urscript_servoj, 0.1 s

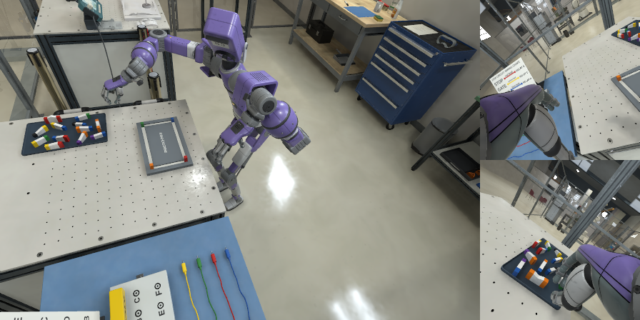R joints 122 57 -93 111 -137 70 -106, 611 -239 133, 27 -5 -96, 94 -18 27, 14, tips 15 33 124, 24 61 125, 6 62 125, -10 40 65. L joints 36 84 41 109 89 -104 16, 378 442 292, 0 0 -100, -100 0 0, 96, tips 15 12 123, 21 -106 124, 4 -106 125, -13 -107 122. Torso joints 414. Base. Camera 768 942 978, -44 -49 -75, -82 57 11
servoj([2.1290, 0.9945, -1.6157, 1.9292, -2.3944, 1.2238, -1.8575]) # right
rq_move(219) # right
set_thumb([0.015, 0.033, 0.124]) # right
set_index([0.024, 0.061, 0.125]) # right
set_middle([0.006, 0.062, 0.125]) # right
set_ring([-0.010, 0.040, 0.065]) # right
servoj([0.6290, 1.4676, 0.7208, 1.9050, 1.5578, -1.8092, 0.2730]) # left
rq_move(0) # left
set_thumb([0.015, 0.012, 0.123]) # left
set_index([0.021, -0.106, 0.124]) # left
set_middle([0.004, -0.106, 0.125]) # left
set_ring([-0.013, -0.107, 0.122]) # left
set_torso([0.414])
set_base([0.000, 0.000, 0.0000])

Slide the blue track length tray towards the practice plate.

servoj([2.0533, 1.0103, -1.6348, 1.8208, -2.4920, 1.1011, -1.8496]) # right
rq_move(246) # right
set_thumb([0.016, 0.036, 0.123]) # right
set_index([0.023, 0.059, 0.124]) # right
set_middle([0.006, 0.060, 0.124]) # right
set_ring([-0.010, 0.040, 0.064]) # right
set_base([0.000, 0.000, -0.0002])
